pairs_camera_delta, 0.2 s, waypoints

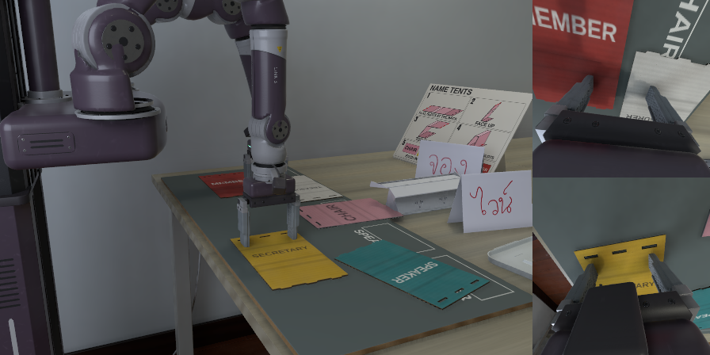R 6 119 973, 0 96 27, 93 -10 36, 94. L -1 13 1354, 0 96 27, 92 -10 37, 94. Base. Camera 400, 0 -96 -27

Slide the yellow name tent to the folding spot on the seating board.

R: position x=+2 y=+4 z=+1 rotation rx=+0.0 ry=+1.0 rz=+0.3 grip=+1 | L: position x=-2 y=+5 z=+1 rotation rx=+0.0 ry=+0.0 rz=+0.1 grip=+1 | base forward=+0 left=+0 turn_left=+0.0
